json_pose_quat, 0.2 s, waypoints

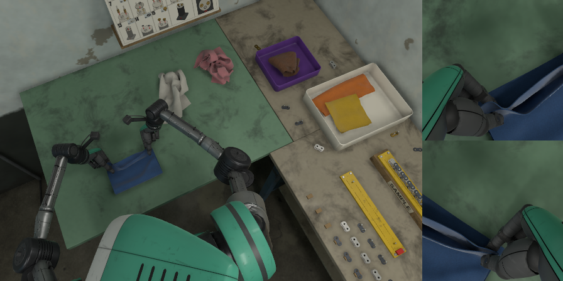R 514 -86 845, -62 30 -72, 78 14 -62, 0, tips 15 37 125, 16 53 126, 6 45 63, -10 43 56, -22 42 51. L 507 68 845, -62 -30 -72, -78 13 62, 0, tips 14 -38 126, 17 -53 126, 6 -45 63, -10 -43 56, -22 -42 51. Base. Camera -13 -105 2042, 35 -17 -92, -44 -90 0
{"right": {"position": [0.514, -0.086, 0.845], "rotation": [0.353, -0.646, -0.666, 0.120], "gripper": 0.000, "thumb": [0.015, 0.037, 0.125], "index": [0.016, 0.053, 0.126], "middle": [0.006, 0.045, 0.063], "ring": [-0.010, 0.043, 0.056], "little": [-0.022, 0.042, 0.051]}, "left": {"position": [0.507, 0.068, 0.845], "rotation": [0.354, 0.649, -0.663, -0.119], "gripper": 0.000, "thumb": [0.014, -0.038, 0.126], "index": [0.017, -0.053, 0.126], "middle": [0.006, -0.045, 0.063], "ring": [-0.010, -0.043, 0.056], "little": [-0.022, -0.042, 0.051]}, "base": [0.000, 0.000, 0.000]}

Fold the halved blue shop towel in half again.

{"right": {"position": [0.513, -0.086, 0.845], "thumb": [0.016, 0.053, 0.120], "index": [0.019, 0.038, 0.120], "middle": [0.006, 0.044, 0.063], "little": [-0.021, 0.041, 0.051]}, "left": {"position": [0.506, 0.068, 0.845], "thumb": [0.017, -0.056, 0.120], "index": [0.019, -0.036, 0.120], "ring": [-0.010, -0.043, 0.057]}}
